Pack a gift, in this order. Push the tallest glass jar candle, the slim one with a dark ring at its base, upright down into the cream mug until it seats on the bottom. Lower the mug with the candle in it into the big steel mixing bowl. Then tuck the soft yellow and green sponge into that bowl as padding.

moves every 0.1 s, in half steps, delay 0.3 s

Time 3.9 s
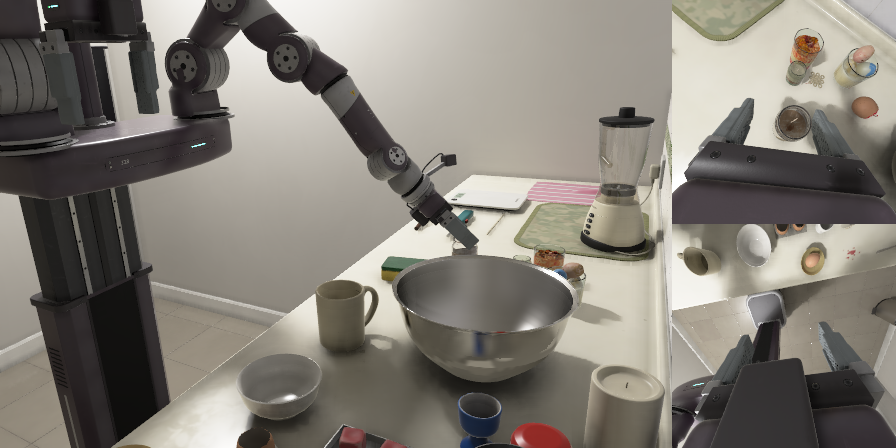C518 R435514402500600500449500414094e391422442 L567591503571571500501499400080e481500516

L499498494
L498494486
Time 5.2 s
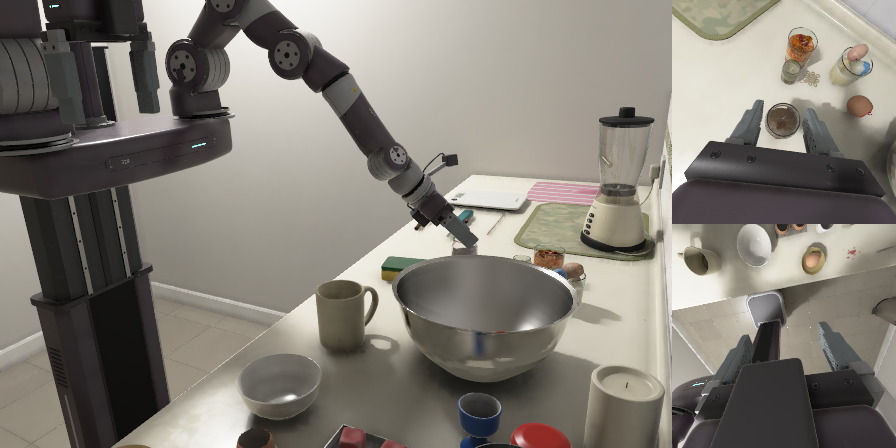C518 R435514402500600500449500414094e390422442 L567590500571571501502500400046e482498513

L500460500
L498440499
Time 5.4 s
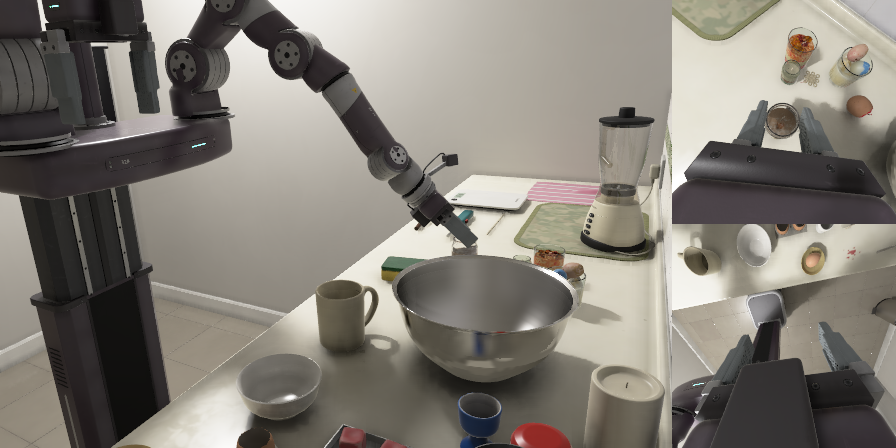C518 R435514402500600500449500414094e390422442 L567590500571571501502500400045e482498513

L498430499
L498438499
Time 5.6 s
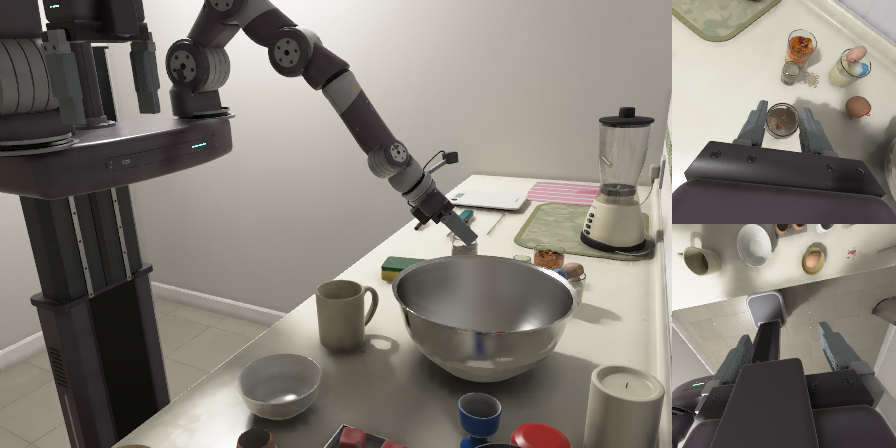C518 R435514402499600500449500414094e390422442 L567588500571571501502500400045e482497514

L500454500
L500476500
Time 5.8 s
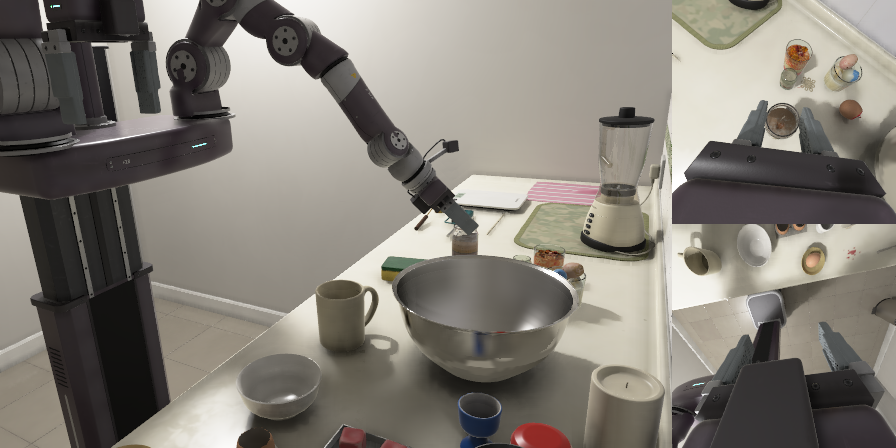C518 R435514402499600500449500414094e390422442 L567582500571571501502500400045e481492514

hold
hold
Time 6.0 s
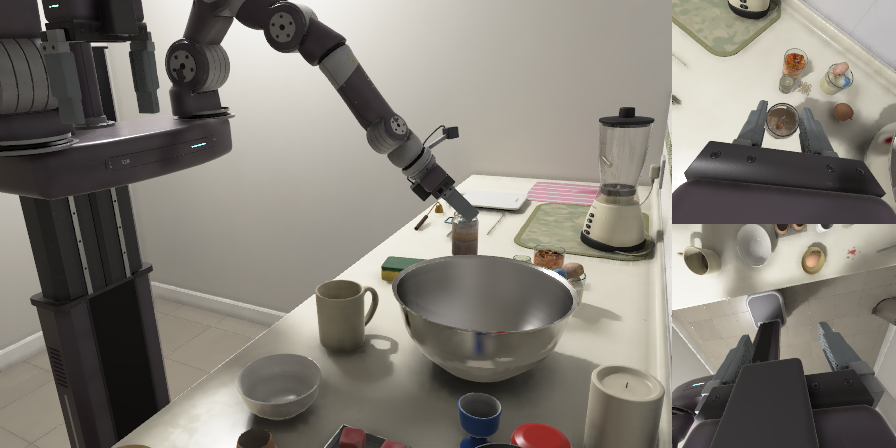C518 R435514402499600500449500414094e390422442 L566576499571571501502500400045e481486514

hold
hold
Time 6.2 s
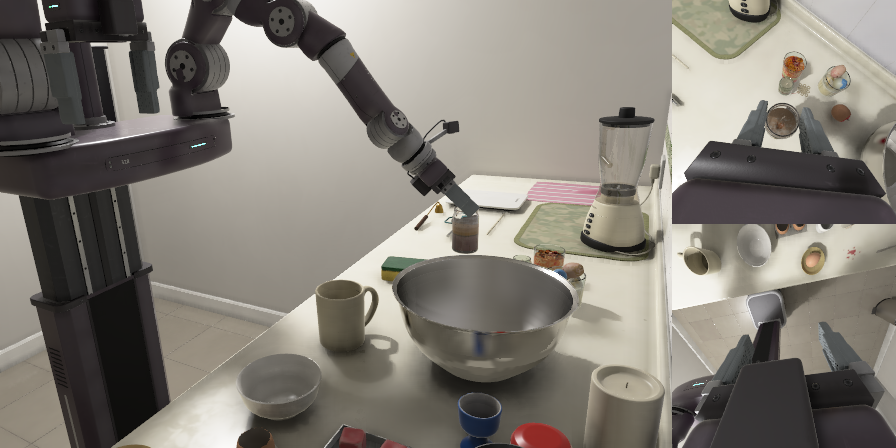C518 R435514402499600500449500414094e390422442 L567574499571571501502500400045e481483514

hold
L496494502
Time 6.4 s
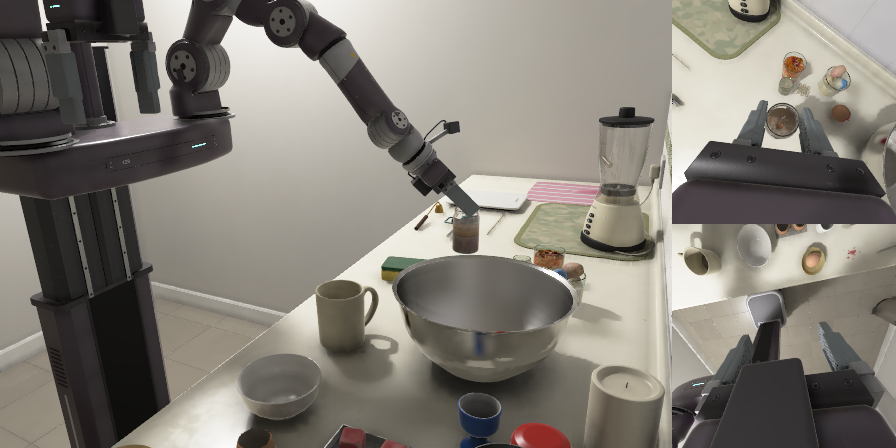C518 R435514402499600500449500414094e390422442 L567574499571571501502500400045e481483514

L496494502
hold
hold
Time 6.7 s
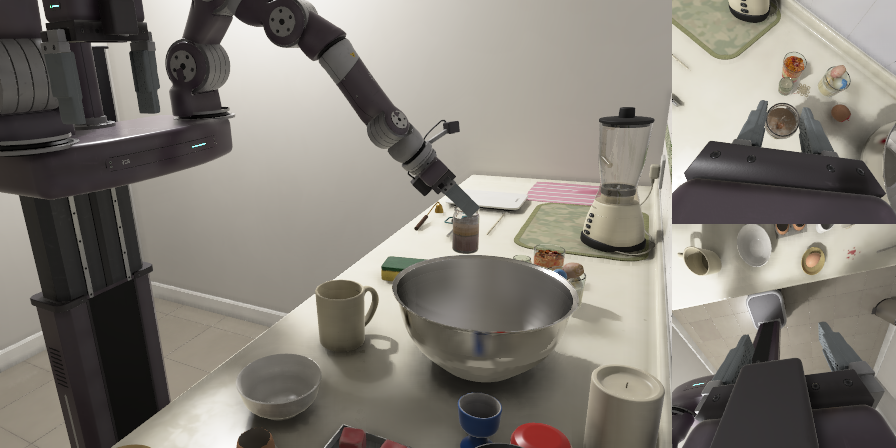C518 R435514402500600500449500414094e390422442 L567574499571571501502500400045e480483514

L489486492
L476472482
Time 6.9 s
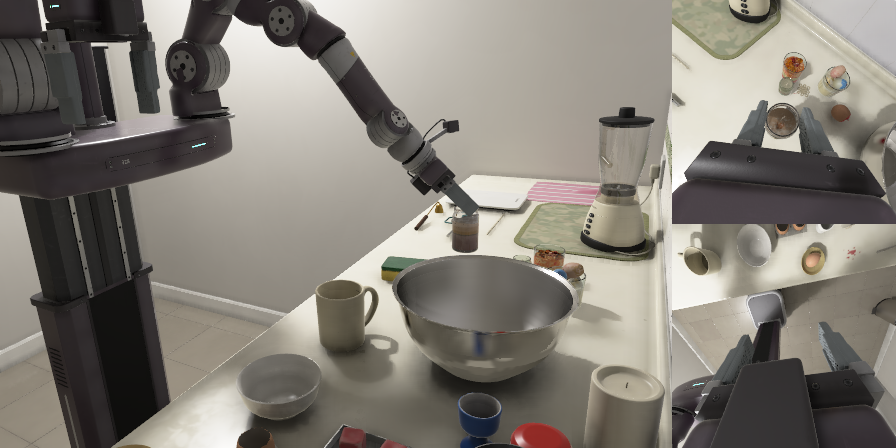C518 R435514402499600500449500414094e390422442 L567574500571571501502500400045e480483514

L462460470
L452452458
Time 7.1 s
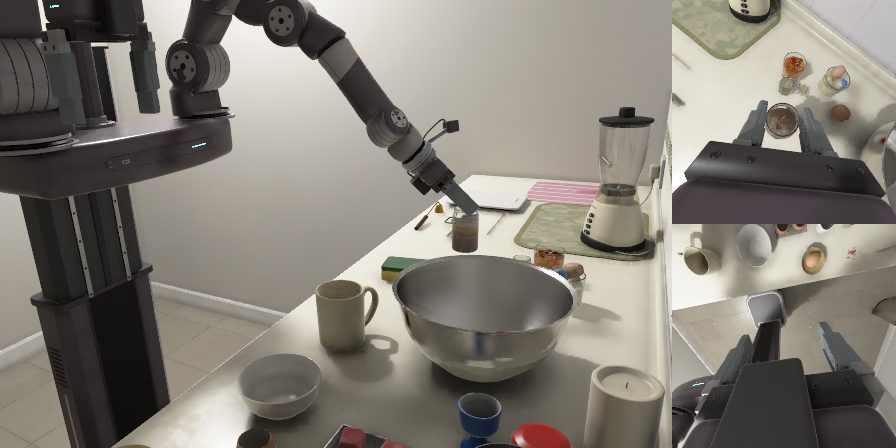C518 R435514402499600500449500414094e390422442 L566574500571571501502500400045e480483514

L440454447500502500500
L433460442500504500500
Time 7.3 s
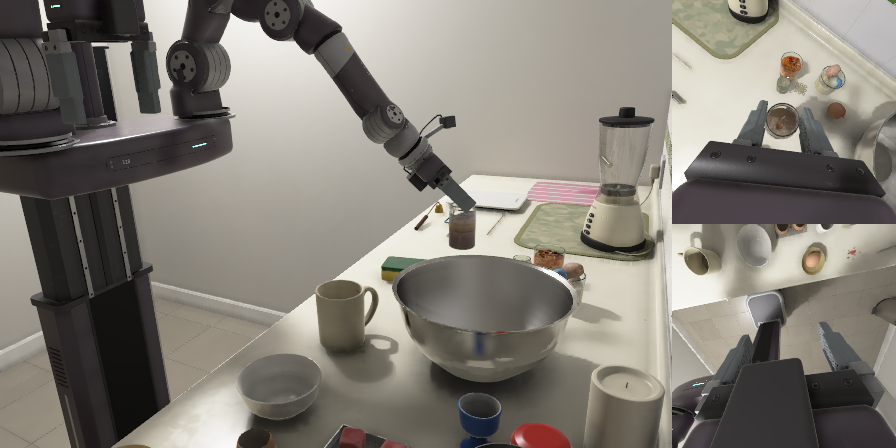C518 R435514402499600500449500414094e390422442 L564571497571571501502500400045e479480513

L427470437500504500500
L425480433502506501500
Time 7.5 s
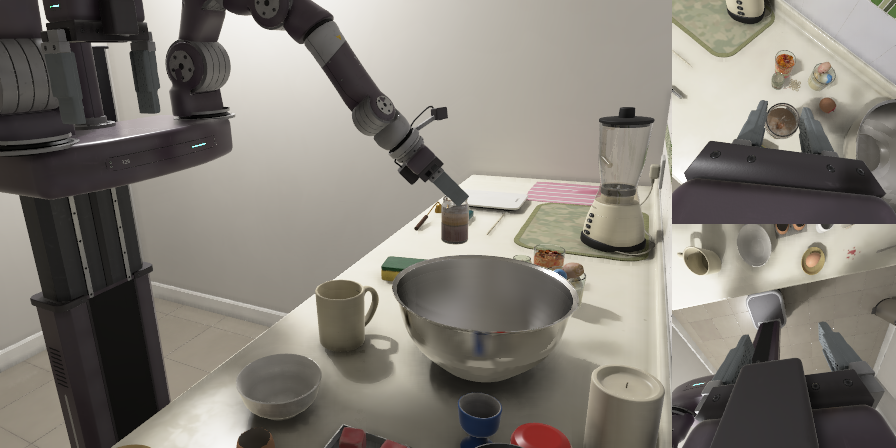C518 R435514402499600500449500414094e390422442 L558565492571571501501500400045e475475511

L423492432502506501500
L423498432500508500500
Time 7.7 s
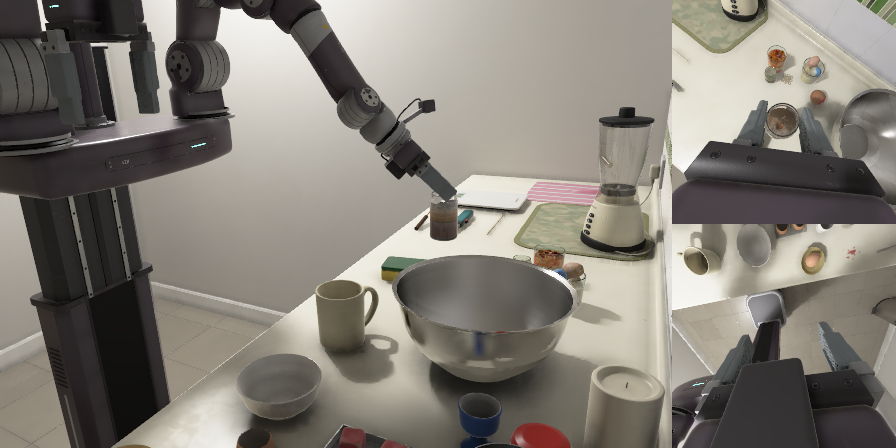C518 R435514402499600500449500414094e390422442 L551562486571570500500500400045e471471509

L422500431500508500500
L419500431500508500500
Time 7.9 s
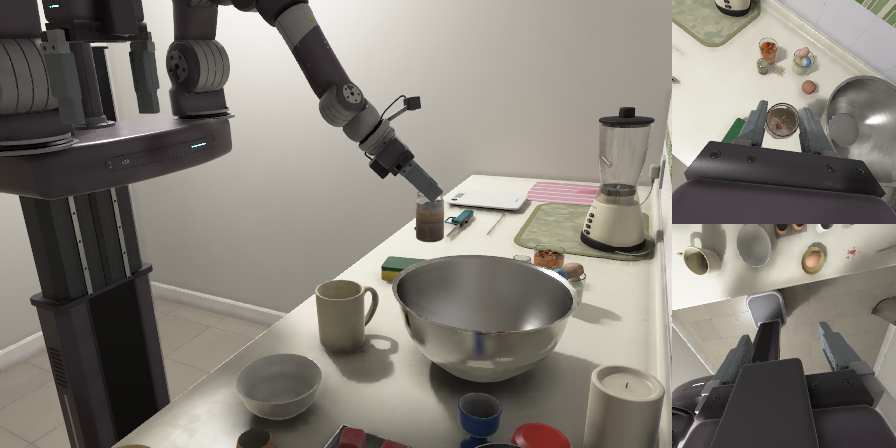C518 R435514402499600500449500414094e391422442 L543560478571571499498501400045e466468506

L420498430500508500500
L422500431499508502500
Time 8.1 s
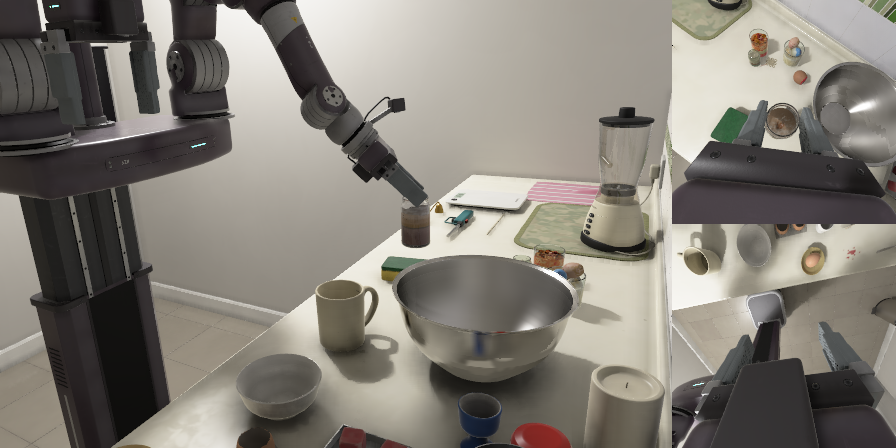C518 R435514402499600500449500414094e391422442 L535560471571570497495500400045e463466503

L422502431499508502500
L422502434500508500500
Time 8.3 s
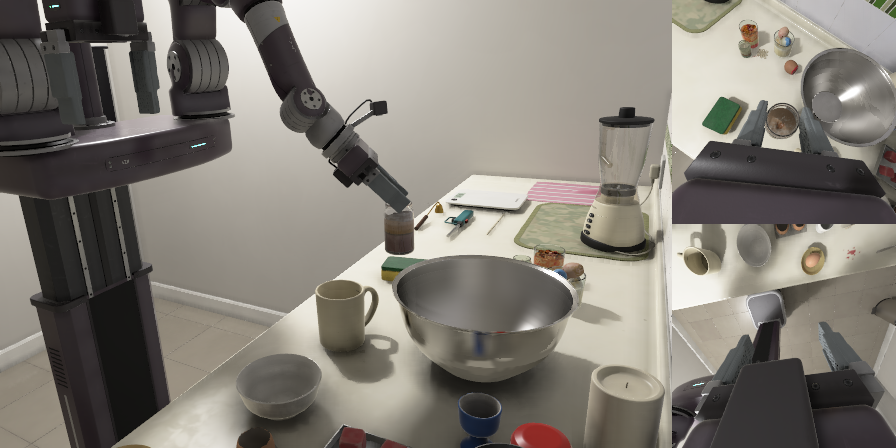C518 R435514402499600500449500414094e391422442 L527560464571570495492501400045e458466499

L427500437500508500500
L436498446500506500500
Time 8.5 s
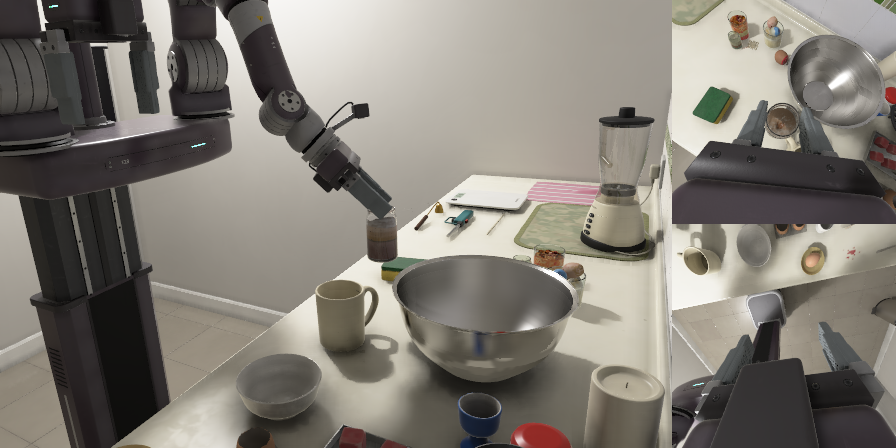C518 R435514402499600500449500414094e391422442 L517561454570571492489500401045e453465494

L452500460499506502500
L467500474
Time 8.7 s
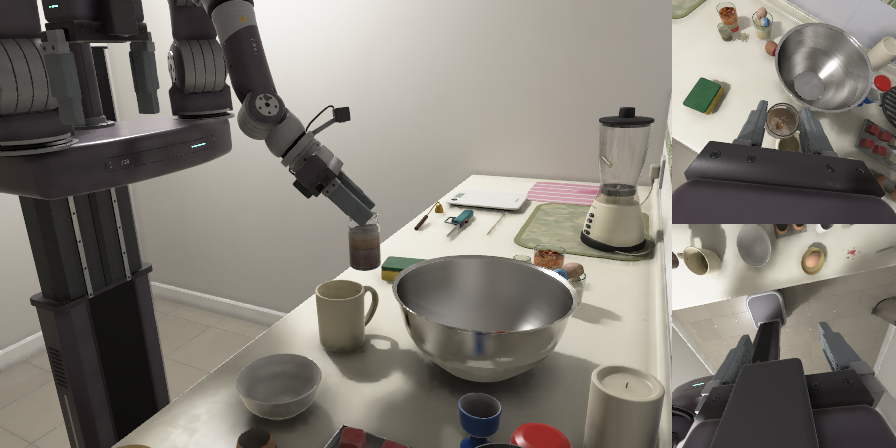C518 R435514402499600500449500414094e391422442 L511561449570570491487501401045e451466492

L484500488
L494498498
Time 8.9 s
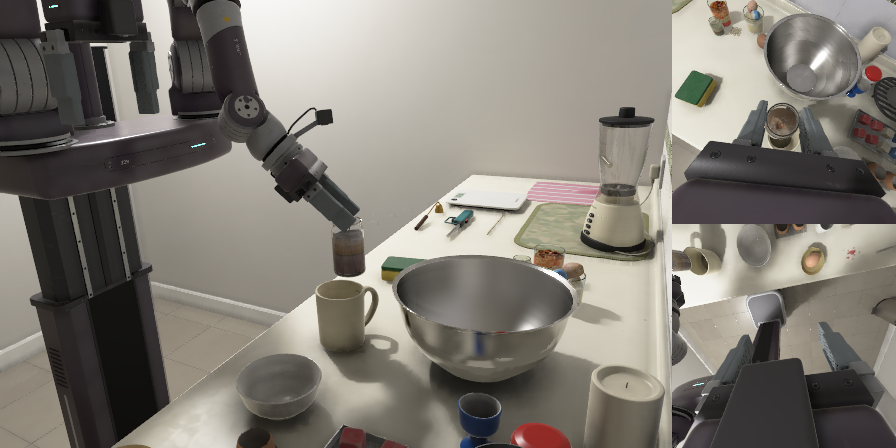C518 R435514402499600500449500414094e391422442 L505561443570570490485501401045e448466488

hold
hold
